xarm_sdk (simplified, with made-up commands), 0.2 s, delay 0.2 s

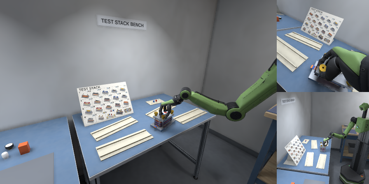R 633 -185 110, 12 25 -96, 89 -45 0, 16, tips 8 31 123, 27 60 126, 2 64 126, -10 43 55. Base. Camera 539 613 559, 32 -89 -32, -94 -34 1
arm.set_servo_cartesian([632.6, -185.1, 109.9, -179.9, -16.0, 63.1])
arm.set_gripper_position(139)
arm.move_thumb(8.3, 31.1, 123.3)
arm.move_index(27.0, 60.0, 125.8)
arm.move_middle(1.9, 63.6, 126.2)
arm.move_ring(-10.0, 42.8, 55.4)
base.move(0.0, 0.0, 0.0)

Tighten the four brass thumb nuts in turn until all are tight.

arm.set_servo_cartesian([633.4, -188.0, 111.2, -180.2, -16.1, 62.9])
arm.set_gripper_position(285)
arm.move_thumb(11.7, 20.3, 123.4)
arm.move_index(27.0, 73.8, 125.0)
arm.move_middle(1.1, 73.7, 125.4)
arm.move_ring(-10.0, 40.8, 60.4)
